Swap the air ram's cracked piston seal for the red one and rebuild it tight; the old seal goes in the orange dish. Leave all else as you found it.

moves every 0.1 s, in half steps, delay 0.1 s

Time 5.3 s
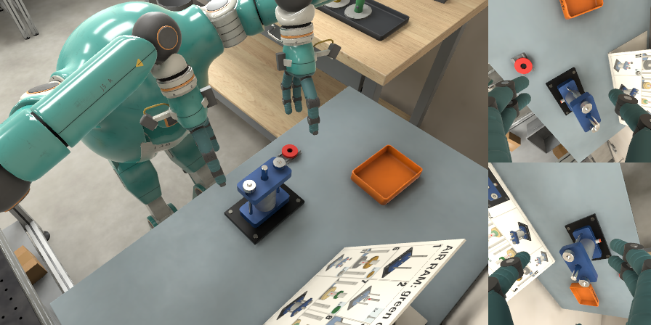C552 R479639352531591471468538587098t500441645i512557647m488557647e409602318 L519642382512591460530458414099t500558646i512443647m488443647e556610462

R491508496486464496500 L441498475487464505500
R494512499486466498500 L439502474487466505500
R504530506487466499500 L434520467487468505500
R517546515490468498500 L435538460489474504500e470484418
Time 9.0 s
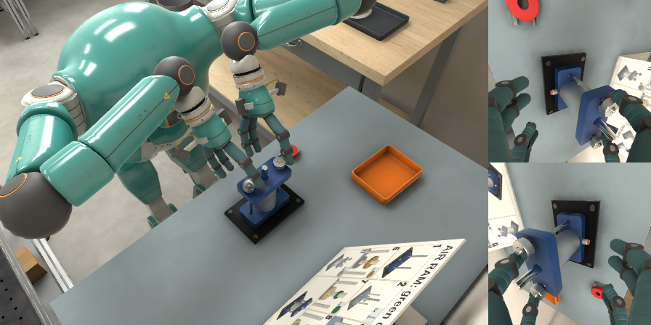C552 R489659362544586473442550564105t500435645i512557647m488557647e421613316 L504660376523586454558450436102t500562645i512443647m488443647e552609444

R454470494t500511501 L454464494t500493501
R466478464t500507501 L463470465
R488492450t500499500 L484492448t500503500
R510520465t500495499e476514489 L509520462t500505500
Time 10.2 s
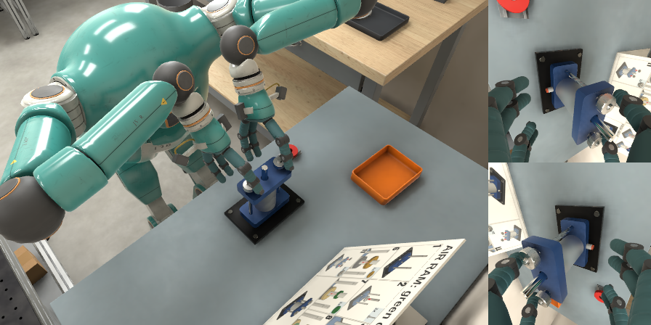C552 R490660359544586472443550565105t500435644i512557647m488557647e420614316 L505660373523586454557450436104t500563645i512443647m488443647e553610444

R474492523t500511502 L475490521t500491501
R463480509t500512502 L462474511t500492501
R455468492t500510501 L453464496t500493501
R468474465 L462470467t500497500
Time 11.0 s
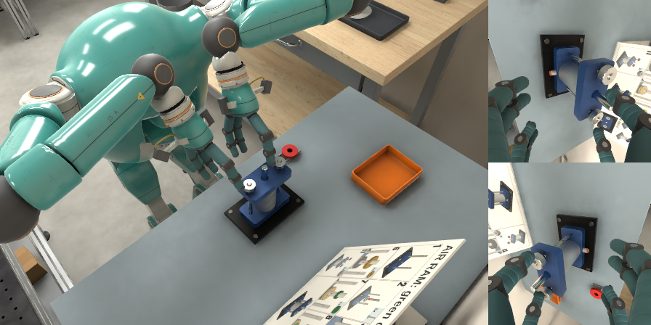C552 R482655355543586473442550564095t500445646i512557647m488557647e410613314 L497654369523586454558450435096t500556646i512443647m488443647e548606435

hold
L500500500
hold
R504510500 L504510500
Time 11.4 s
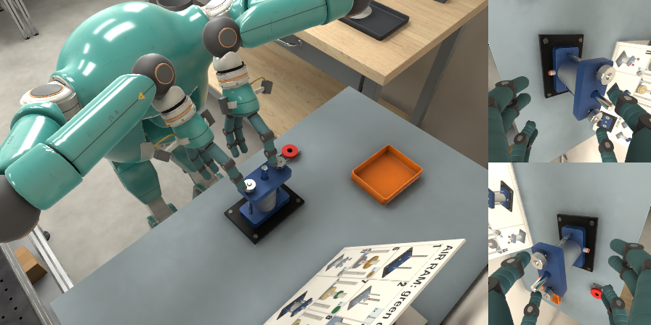C552 R482655356544586473442550564098t500442645i512557647m488557647e411612314 L497654370523586454558450435098t500558646i512443647m488443647e548606436

R512528497 L514530498
R521532497 L521534497
R526520501 L526520501
R528510511 L528510511t500498500e511504527
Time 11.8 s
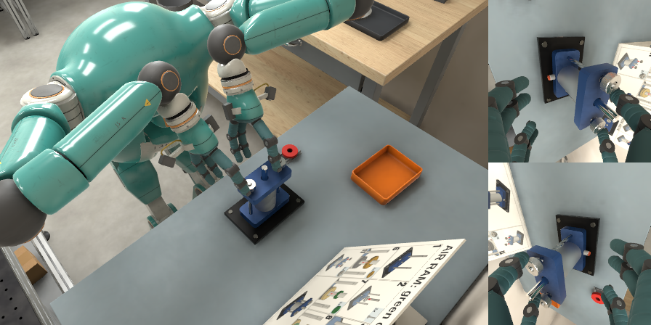C552 R485659355544585472443550565101t500439645i512557647m488557647e414615313 L500659369523585453557449435102t500561645i512443647m488443647e550610437

R526504521 L526504521t500496500
R515500529t500505501 L518502528t500494501
R504498533t500507502 L505500531t500493501
R492498532t500509502 L491498529t500492501
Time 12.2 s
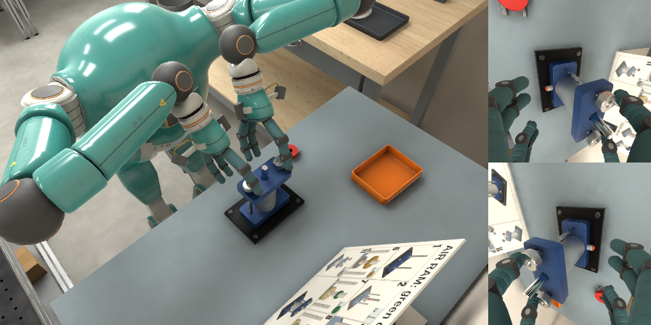C552 R489659358544586472443550565105t500435644i512557647m488557647e420615315 L505659372523586454557450435104t500563645i512443647m488443647e552610444

R479496526t500511502 L480494524t500491501
R466486515t500512502e488480503 L469484514t500491501
R457470502t500511502 L456470504t500492501
R463468480 L458468480
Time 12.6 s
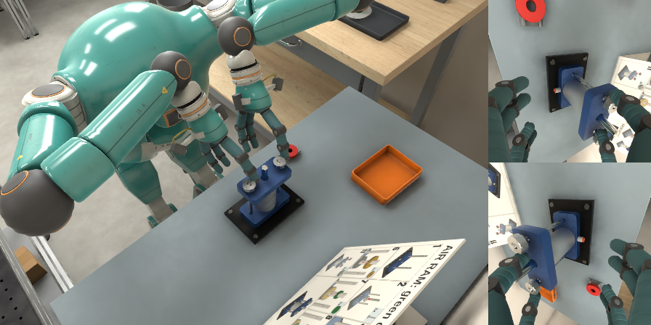C552 R486657364544586473441550563095t500445646i512557647m488557647e419611316 L502658378523586455559451437096t500556646i512443647m488443647e551607442

R477482454t500499500 L476478453t500501500
R502508454502502501500t500495499 L502506454t500504500
R519530474 L516530475t500505500
R523534493t500496499 L523532493t500505500e513516510
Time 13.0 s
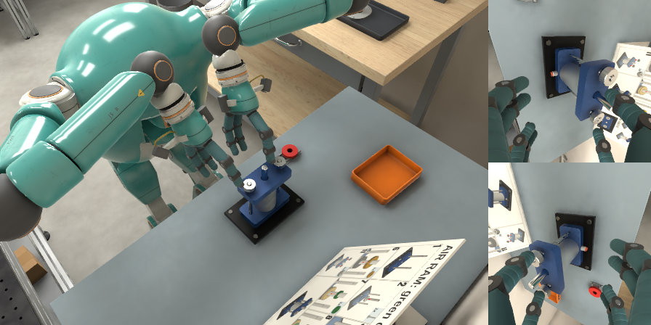C552 R482656356543586473442549565095t500445646i512557647m488557647e412614313 L498656369523586454558450435095t500555646i512443647m488443647e549608436

R525520503t500498499 L527520504
R528510511 L530510512t500499500
R526504521 L528506520
R518500528t500504501 L518504528t500495501
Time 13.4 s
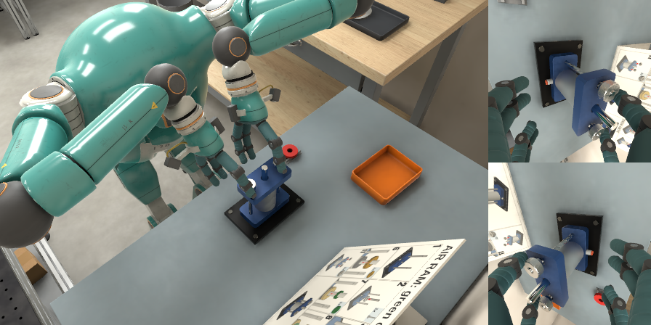C552 R487660355543586472443550565103t500437644i512557647m488557647e417616314 L503659369523585453557449435104t500563645i512443647m488443647e551610441

R506500534t500507502 L505500531t500493501
R494498532t500508502 L493498530
R479494526t500510502 L480494524t500492501
R466484515t500511502 L468484516t500492501
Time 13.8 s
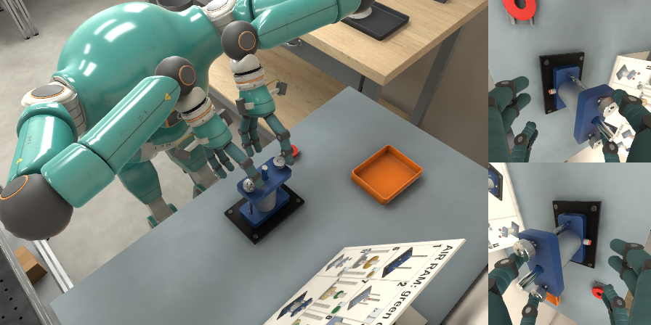C552 R489659361543586473442550565104t500436644i512557647m488557647e421614316 L505659375523586454558450436102t500561645i512443647m488443647e552609444

R455470501t500511502 L456468504
R459470479t500507501 L458466480
R476480453 L472476451
R500506453t500496499 L500506453t500504500
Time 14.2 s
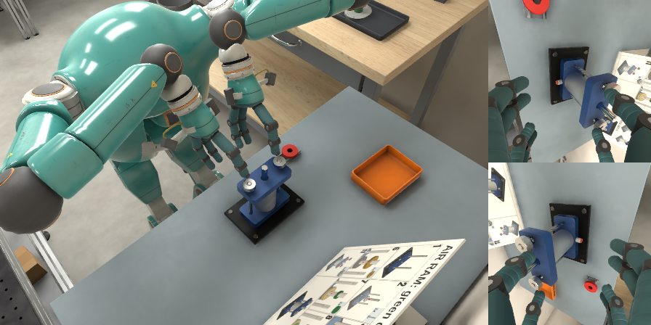C552 R482654360543586473441550564092t500448647i512557647m488557647e413612314 L497654374523586454558450436094t500553646i512443647m488443647e548606437

R518530475t500494499e491516491 L517530477t500505500e503514493
R525532494 L524534496
R525518503t500497499 L525520503
R527508513t500499500 L528510511t500499500
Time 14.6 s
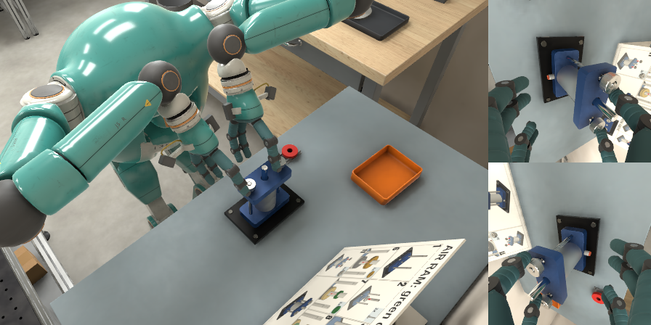C552 R485659355543586472443550565099t500441645i512557647m488557647e413615313 L500658369523585453557449435102t500561645i512443647m488443647e550609438

R525502523 L526506519t500497500
R517500530t500503501 L518504528t500495500
R506498534t500506501 L506500534t500494501
R494498532t500508501 L492498532t500493501
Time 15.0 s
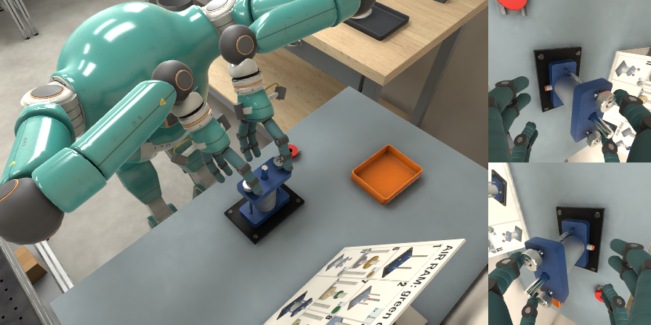C552 R489659358543586473443550565105t500435644i512557647m488557647e420615315 L505659372523586454557450435104t500563644i512443647m488443647e552610444

R481496526t500509501 L481494526t500492501
R466486515t500510501 L468484516t500492501
R455472501t500510502 L456468504t500492501
R462470478t500507501 L458466480
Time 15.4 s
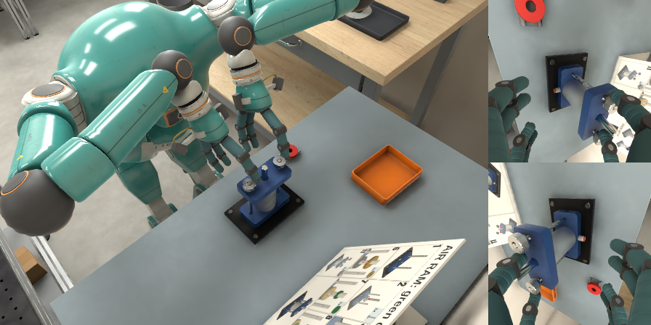C552 R486657364543586473441550563097t500443645i512557647m488557647e419612316 L502657378523586455559451436097t500557646i512443647m488443647e551607442

R478482452 L472478451
R494496455t500497500 L494498455t500504500e488496474
R503500479t500495499 L503500479t500505500
Rt500495499
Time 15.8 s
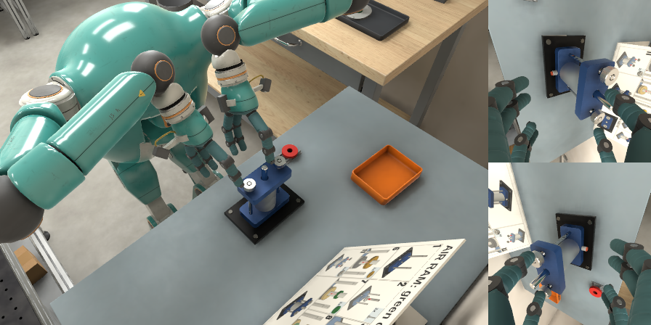C552 R482654355543586473442549565094t500446646i512557647m488557647e411613313 L497654369523586454558450435095t500555646i512443647m488443647e547605436

R499498502 L499498502
Rt500498500
R505510498 L505512498
R514530498 L514530498
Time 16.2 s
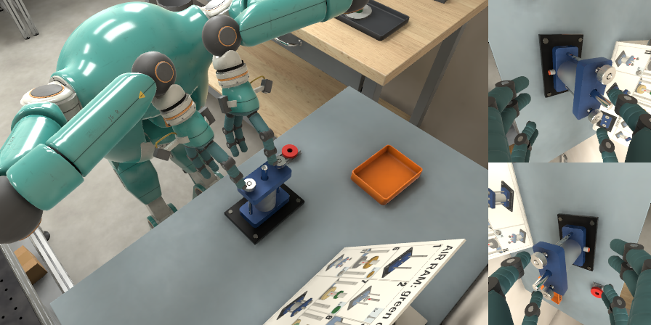C552 R482654356543586473442550565098t500442645i512557647m488557647e411613313 L497654370523586454558450435098t500558646i512443647m488443647e548606436

R521534499 L522534499
R524520500 L525522503
R526510510 L528514511
R526504521500498500500t500504501 L526506519
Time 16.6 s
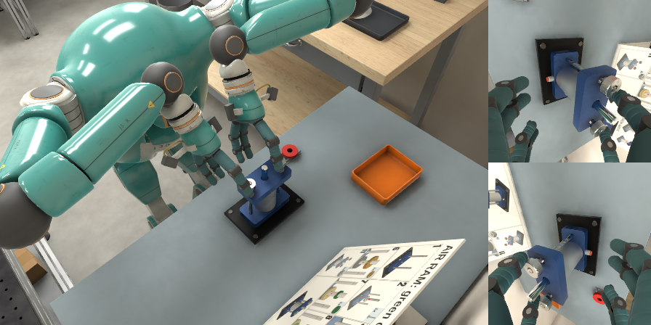C552 R486659355543586472443550565102t500438645i512557647m488557647e416616314 L501658369523585453557449435104t500563645i512443647m488443647e551609439

R518500528t500506501 L517504526t500493501
R503500530t500508501 L505502531t500492501
R489498528t500509501e513484510 L491498529t500492501
R478494523t500509501 L478494523t500492501
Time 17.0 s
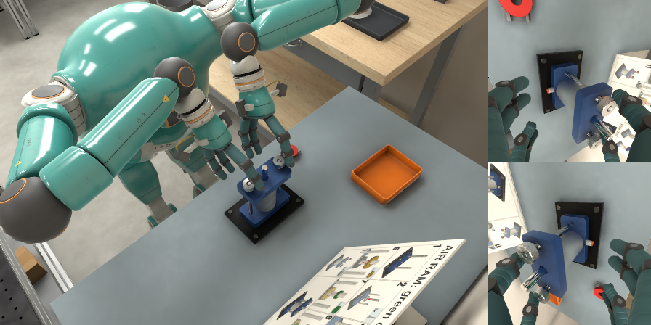C552 R490659360544586473442550564103t500437645i512557647m488557647e421615316 L505659374523586454558450436101t500560645i512443647m488443647e553609445

R468486512t500509501 L468484512
R459472498t500506501 L461470499
R464472479 L465468477
R483484457t500498500 L483484457t500504500e481488465
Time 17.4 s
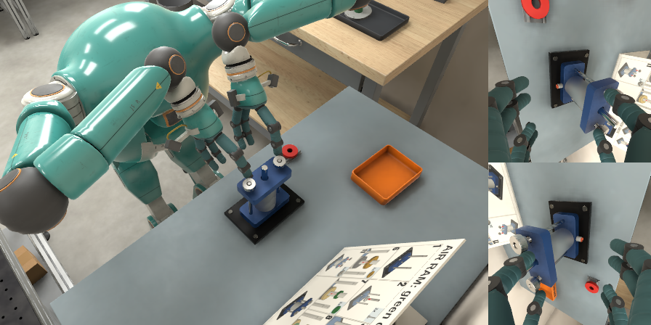C552 R483655362544586473442550564093t500447646i512557647m488557647e416611315 L498654376523585453558450436093t500553646i512443647m488443647e549606440

R498496457t500496500 L498498457t500505500e486494474
R501500478t500495500 Le496500489
R500500496 L502500496
hold
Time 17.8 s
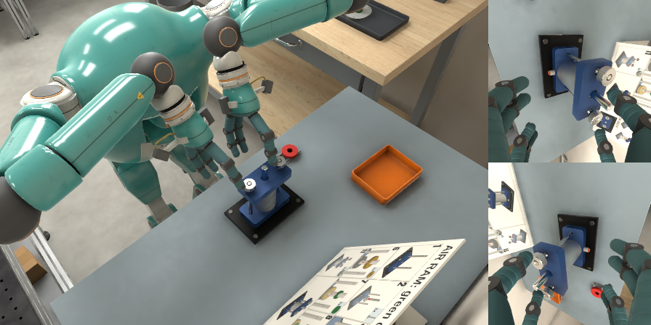C552 R482654356544586473442550565097t500443646i512557647m488557647e410613313 L498654370523586454558450435098t500557646i512443647m488443647e548605436

hold
R508496497505500504500t500509499i500492500m500492500 L506494496505500503500t500491499i500508500m500508500
R516490494510500511500t500513499i500488500m500488500 L512488493512500508500t500488499i500512500m500512500
R523484489516502518500i500488500m500488500 L521484488520498514500i500512500m500512500
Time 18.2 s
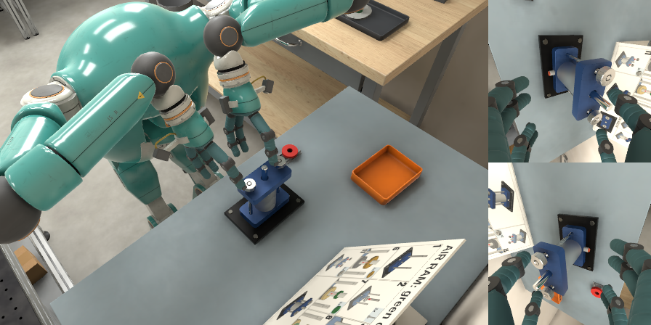C552 R483653355542587475441547566090t500447646i512553647m488553647e412613314 L498653369521587456558453434090t500553646i512446647m488446647e548605437

R530478483520502523500t500506500i500488500m500488500 L527482484526498519500t500494500i500512500m500512500
R533476482525500527500t500503500i500488500m500488500 L530478479529500523500t500496500i500512500m500512500
R531478481525500527500t500504500i500488500m500488500 L532478480529500523500t500496500i500512500m500512500
R531478481523502526500t500506500i500488500m500488500 L532478480527498522500t500494500i500512500m500512500
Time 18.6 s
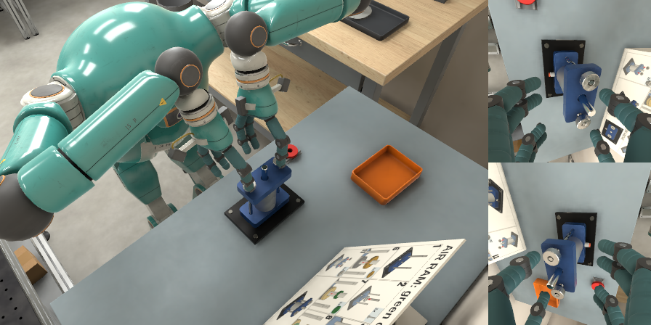C552 R489649352524596490435524572066t500455645i512539647m488539647e418613315 L504649366508596475564476427067t500545645i512461647m488461647e548607435

R531482481522502524500t500509500i500495500m500495500 L529480480526498519500t500491500i500505500m500505500
R525502485517500519500t500512500i500495500m500495500 L522500486522500515500t500488500i500505500m500505500
R516522490512500512500t500501500i500499500m500499500 L515522492515500511500t500496500i500501500m500501500
R509526495506500507500t500509498i500489498m500489498 L509528495t500491498i500510498m500510498
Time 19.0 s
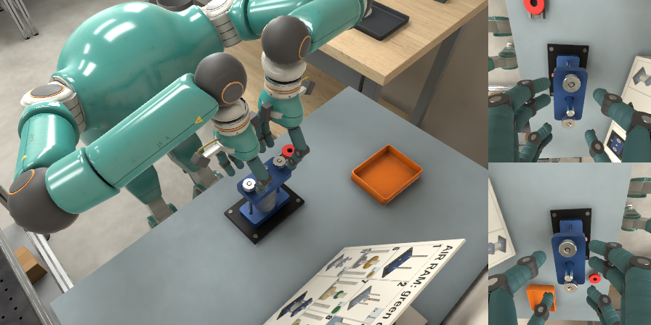C552 R494647349508600505433502574048t500466645i512530647m488530647e426615318 L509647363495600493566498425048t500534645i512469647m488469647e547610430

R503520499t500503500i500498500m500498500 L503522499t500497500i500502500m500502500
R499512502t500504500 Lt500489498i500508498m500508498
Rt500507499i500496499m500496499e494494499 Lt500476493i500517495m500517495
Rt500502500i500502500m500502500 Lt500500501i500498501m500498501
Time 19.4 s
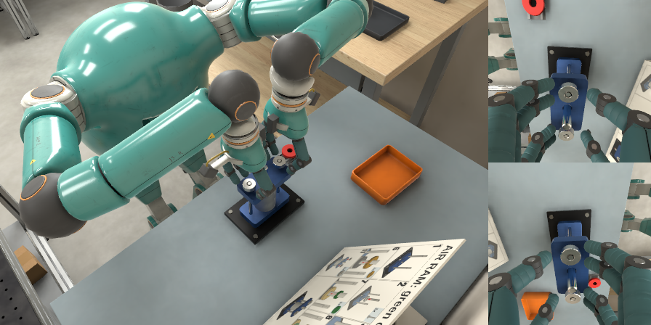C552 R494651349506600506433499574040t500469645i512527646m488527646e426616317 L510651363494600494567500425033t500526644i512476645m488476645e547611430

hold
Rt500498501 Lt500514504i500488503m500488503
Lt500506502i500495501m500495501
Rt500503500i500496500m500496500 L500502500t500496500i500505500m500505500
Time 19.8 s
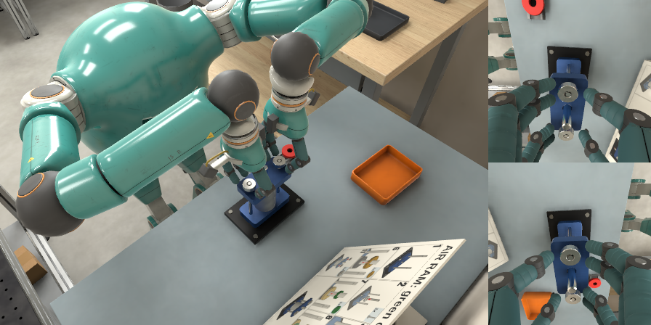C552 R494651349506600506433500574039t500471645i512528646m488528646e426616318 L510651363494600494567500425040t500529646i512473647m488472647e547611430

R503502499t500504500 L500504500i500505500m500506500
R503504499t500504500 L500506500t500494500i500506500m500506500
Rt500504500i500496500m500496500 Lt500495500i500505500m500506500
Rt500504500i500496500m500496500 Lt500495500i500505500m500506500
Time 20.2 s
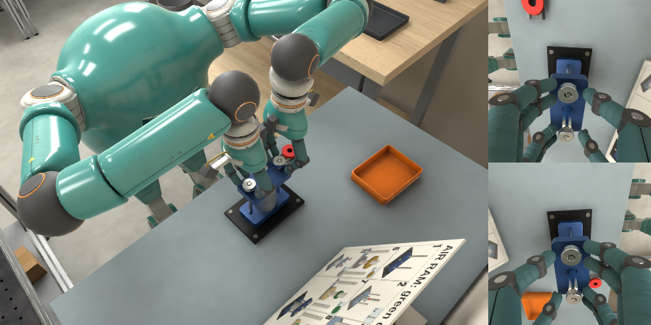C552 R495651349506600506433500574032t500475645i512524646m488524646e426616317 L510652363494600494567500425029t500524646i512478647m488478647e548612430

Rt500504500i500496500m500496500 Lt500494500i500506500m500506500
Rt500504500i500496500m500496500 Lt500494500i500506500m500506500
Rt500504500i500496500m500496500 Lt500495500i500506500m500506500
Rt500504500i500496500m500496500 Lt500498499i500501499m500502499
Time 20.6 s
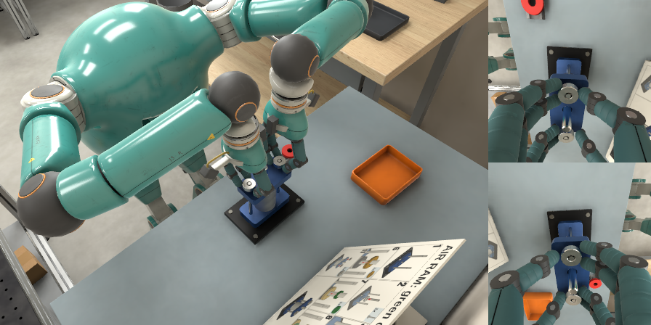C552 R495651349506600506433500574022t500480645i512519646m488519646e426616317 L510651363494600494567500425018t500518646i512483647m488483647e548612430

Rt500504500i500496500m500496500 Lt500495498i500504498m500504498
Rt500499500i500501500m500496500 Lt500490496i500507497m500507497
R500492500t500502500i500499500m500499500 L500494500t500488495i500509497m500509496
R498484499t500506498i500496499m500497499 L500484500m500509497
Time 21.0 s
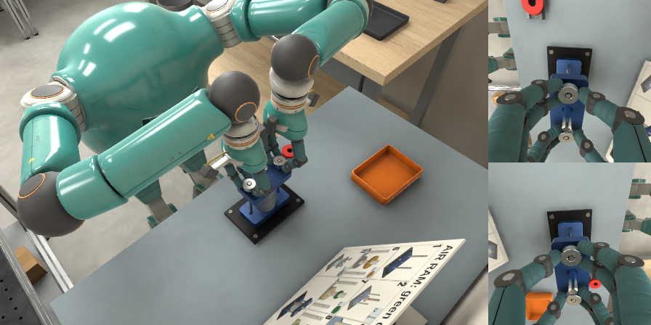C552 R495651349506600506433500574019t500481646i512518647m488517647e426616318 L510651363494600494567500425016t500517646i512484647m488484647e548612430

R496472498t500508497i500494498m500496498 L502470501
R490468498t500506497i500495498e487472505 L509468504i500509497
R469504490t500506498m500495498e460482490 L530504512m500509497
R449550482e438514471 L550550521
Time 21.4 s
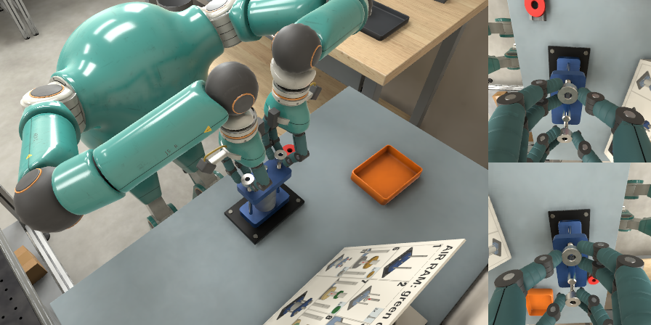C552 R493646348506600506433500574017t500483645i512517646m488517646e422612317 L511646363494600494567500425016t500517645i512484647m488484647e548611432

R441578479e431538463 L560578524
R444582483t500507497i500495498m500494498e433538469 L555582524
R452584484t500508497i500494498m500493498 L545584521e524534538
R462584487500500500500t500509496i500493498 L536584517
